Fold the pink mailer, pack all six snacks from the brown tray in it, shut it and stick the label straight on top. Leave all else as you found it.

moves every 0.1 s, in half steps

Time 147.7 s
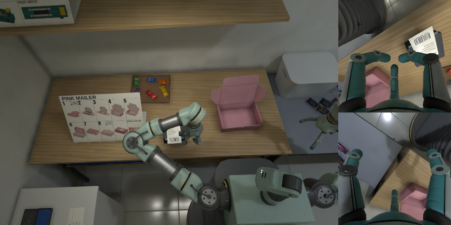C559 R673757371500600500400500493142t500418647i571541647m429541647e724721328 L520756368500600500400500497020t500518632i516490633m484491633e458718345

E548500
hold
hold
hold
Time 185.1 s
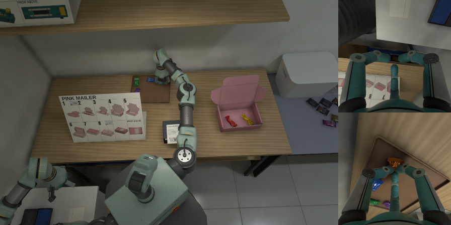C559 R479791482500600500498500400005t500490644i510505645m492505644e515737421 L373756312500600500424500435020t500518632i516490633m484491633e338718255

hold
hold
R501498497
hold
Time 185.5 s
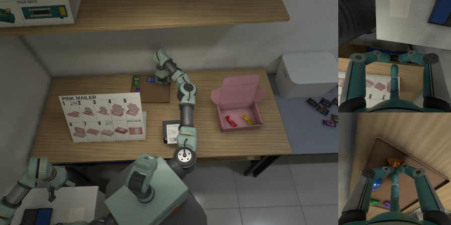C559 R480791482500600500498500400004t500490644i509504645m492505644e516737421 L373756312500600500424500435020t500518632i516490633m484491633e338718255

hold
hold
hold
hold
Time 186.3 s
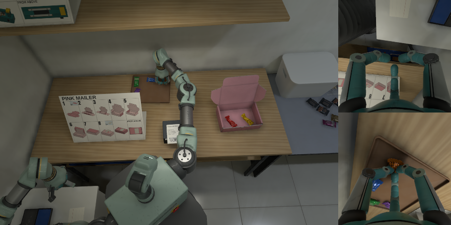C559 R480791482500600500498500400004t500490644i509505645m492505644e516737421 L373756312500600500424500435020t500518632i516490633m484491633e338718255

hold
R501496496
hold
hold
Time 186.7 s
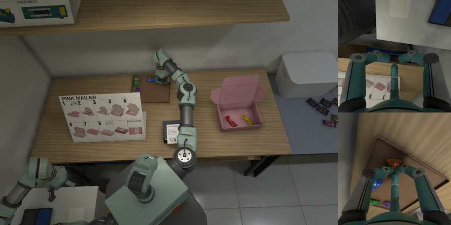C559 R480791482500600500498500400004t500490644i509504645m492506644e516736421 L373756312500600500424500435020t500518632i516490633m484491633e338718255

hold
R503466489
R509434476498502501500
R529408453501510502500
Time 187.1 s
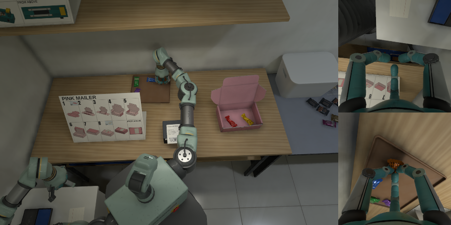C559 R480787481500600500498500400004t500490644i509504645m492506644e518734421 L373756312500600500424500435020t500518632i516490633m484491633e338718255

R552406425501520502500
R580430402501532502500
R600454383501542502500
R611474373501548502500
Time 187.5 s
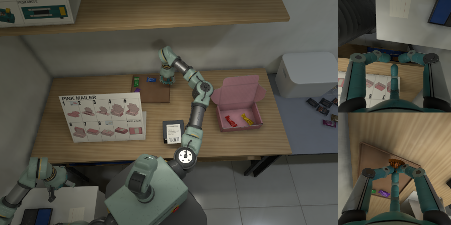C559 R491774468499600502482501402004t500490644i509504645m493506644e539731417 L373756312500600500424500435020t500518632i516490633m484491633e338718255

R616478370501550502500
R618480367499550503500
R616478368499552504500
R616478368501552504500
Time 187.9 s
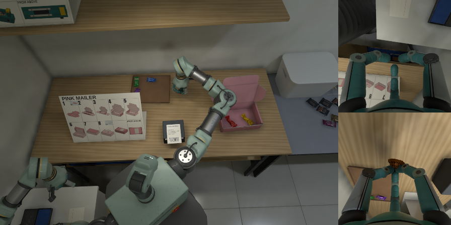C559 R510771446498600503455502411004t500490644i510504645m493505644e565732403 L373756312500600500424500435020t500518632i516490633m484491633e338718255

R616478368501552502500
R616478368501550502500
R614478368499550503500i483493490
R620480373501550502500
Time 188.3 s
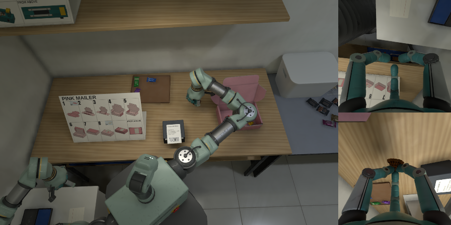C559 R530768425498600505431502428003t500491644i511503645m494505643e585732383 L373756312500600500424500435020t500518632i516490633m484491633e338718255

R627482383501552502500m511492492
R643488407501552502500t500510495e570504342
R656492435501550504500e555508347
R665498463501550504500e536504367
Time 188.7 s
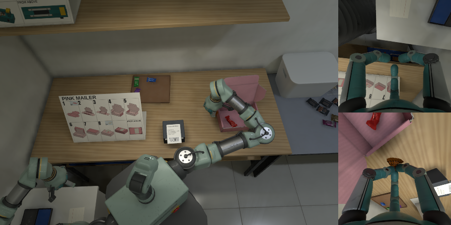C559 R553766409498600507413502451001t500492644i512504646m496503642e598732356 L373756312500600500424500435020t500518632i516490633m484491633e338718255

R667504484501550502500e524500390
R668508494501550502500t500509495i481491488m510493493e514494412
R665506497502548499500e508494432
R623502497502536499500
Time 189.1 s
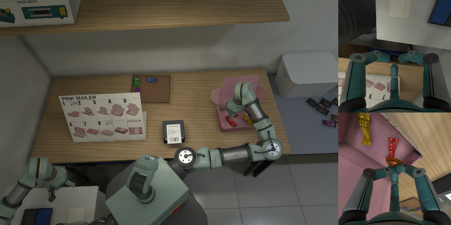C559 R580767407498600508403499478001t500492644i512505646m496503643e602732339 L373756312500600500424500435020t500518632i516490633m484491633e338718255

R568500498
Rt500510495m510493493
R504498499
hold
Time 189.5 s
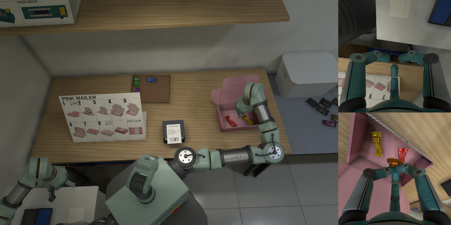C559 R589768407499600509401500486001t500492644i512505646m497504643e602732337 L373756312500600500424500435020t500518632i516490633m484491633e338718255

Ri480491488
hold
Rt500511494
R497496499
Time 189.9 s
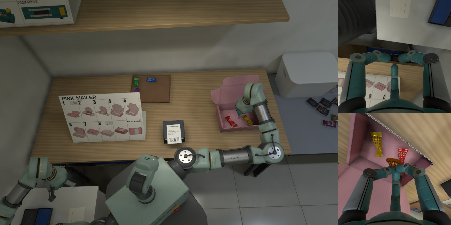C559 R589768407499600509401500486001t500492644i512505646m499504642e602732337 L373756312500600500424500435020t500518632i516490633m484491633e338718255

Ri480491488
hold
hold
hold
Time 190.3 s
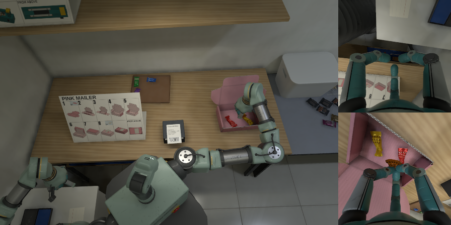C559 R589768407499600509401500486000t500492645i511504646m500504642e602732337 L373756312500600500424500435020t500518632i516490633m484491633e338718255

hold
Rm507492494
Ri483490489
hold
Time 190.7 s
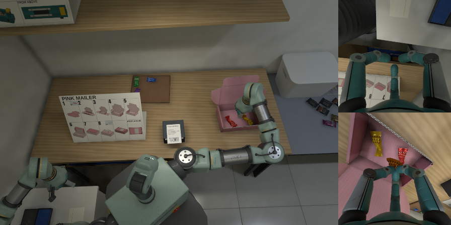C559 R589768407499600509401500486000t500491645i509505646m499503642e602732337 L373756312500600500424500435020t500518632i516490633m484491633e338718255

hold
R500538506
R498576515500502500500t500513493m509494493
R498602521
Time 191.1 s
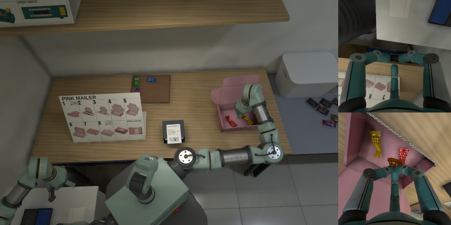C559 R589773408499600509401500487000t500491645i507506645m498502642e602735337 L373756312500600500424500435020t500518632i516490633m484491633e338718255

R496600522e496562514
R497584518e495558510
R497564511
R499536504i485488489
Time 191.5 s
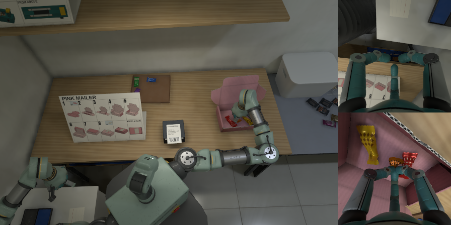C559 R589788412499600508401500487000t500492645i506506645m497502642e601745339 L373756312500600500424500435020t500518632i516490633m484491633e338718255

R500516500
hold
hold
hold
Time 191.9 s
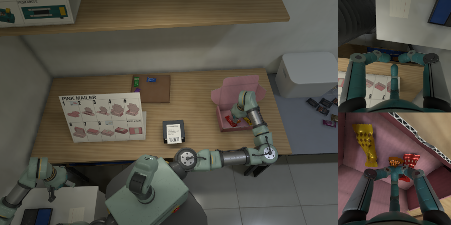C559 R589790412499600509401500487000t500492645i506506645m497502642e601746339 L373756312500600500424500435020t500518632i516490633m484491633e338718255

hold
hold
hold
hold
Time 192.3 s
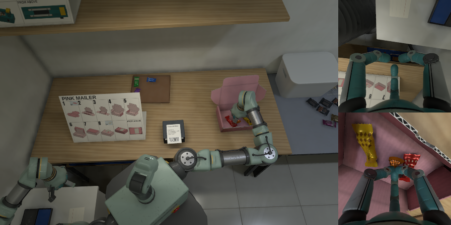C559 R588790412499600509401500487000t500492645i506506645m497502642e601746339 L373756312500600500424500435020t500518632i516490633m484491633e338718255

Rm511494493
hold
hold
R502496499t500511494
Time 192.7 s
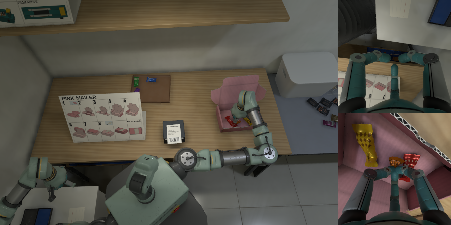C559 R588790412499600509401500487000t500492645i506506645m496502642e601746339 L373756312500600500424500435020t500518632i516490633m484491633e338718255

R502492499t500501498i495495495m501500498
R502478499t500482502i515506501m482510504
R501458497t500474501i528514501m470518504
R500432494t500469501i530515502m469518504
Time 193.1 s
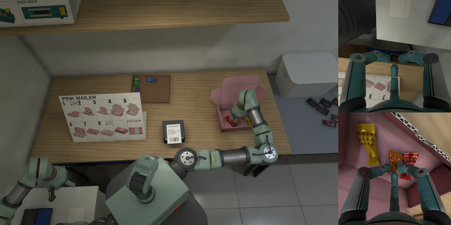C559 R589788413499600509401500487027t500477647i518511646m482510646e601744340 L373756312500600500424500435020t500518632i516490633m484491633e338718255

R496412487t500481500i519510501m480512501
R489396470t500492500i508504500m492505500e504444492
R472394458e502446487 Le499500498
R425418462500504500500e500470506
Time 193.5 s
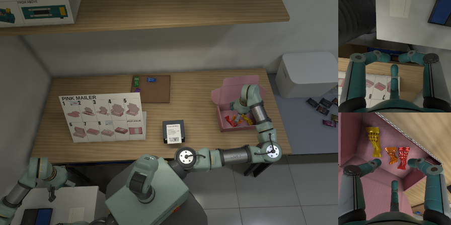C559 R587772409499600509401500487068t500458647i536520647m464521647e602735339 L373756312500600500424500435020t500518632i516490633m484491633e338718255

R378450477498506501500e495488539
R340476491498510501500e489494573
R328486499496510501500
R326490506496512501500
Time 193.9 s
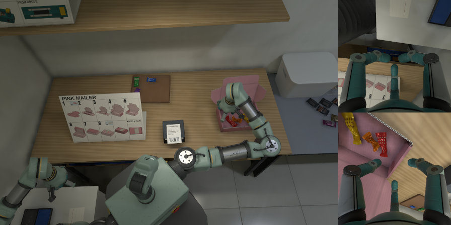C559 R565766407500600508400501492068t500458647i536521647m464521647e601733348 L373756312500600500424500435020t500518632i516490633m484491633e338718255

R328492514496512501500e455490644
R334494533496512501500e437492662
R341496549496512501500
R344498565497512503500
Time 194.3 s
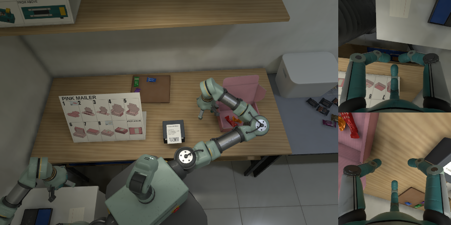C559 R537765411501600506400501499068t500458647i536521647m464521647e591732373 L373756312500600500424500435020t500518632i516490633m484491633e338718255

R349502572499512503500
R348506577499510503500
R351508580498510501500
R349510580498510501500
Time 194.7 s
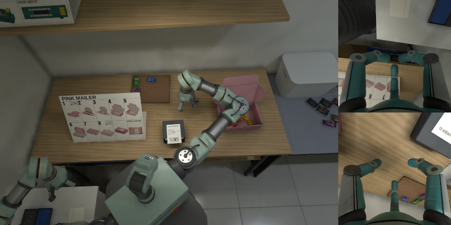C559 R511766424500600504400500505068t500458647i536521647m464521647e572732397 L373756312500600500424500435020t500518632i516490633m484491633e338718255

R350510578498512501500e358500601
R350508578501512502500e353496588
R352506577501512502500
R350506578501512502500
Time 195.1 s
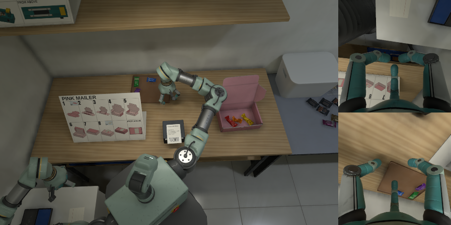C559 R486768438501600502401500512068t500458647i536521647m464521647e549731413 L373756312500600500424500435020t500518632i516490633m484491633e338718255

R348504579498512501500e341484549
R347504581498510501500e332478540
R350502582500510500500
R359504577501510502500
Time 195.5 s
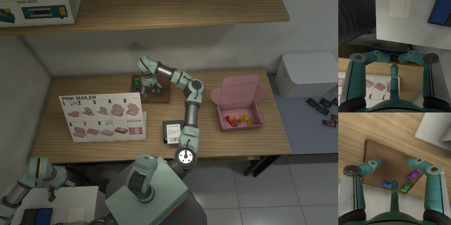C559 R460769452501600500402501519068t500458647i536521647m464521647e521728421 L373756312500600500424500435020t500518632i516490633m484491633e338717255

R371512571501510502500
R387520562501508502500
R405532552503508501500
R432536538
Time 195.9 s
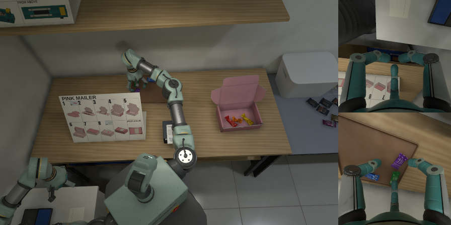C559 R440773463500600499403501524068t500458647i536521647m464521647e494727420 L373757312500600500424500435020t500518632i516490633m484491633e338717255

R463528522
hold
hold
R504498499
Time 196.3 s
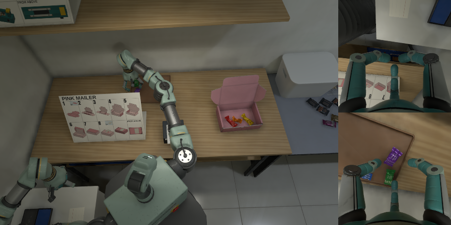C559 R435776466500600500403500525068t500458647i536521647m464521647e486728418 L373756312500600500424500435020t500518632i516490633m484491633e338717254

hold
hold
hold
R503498497
R505498496
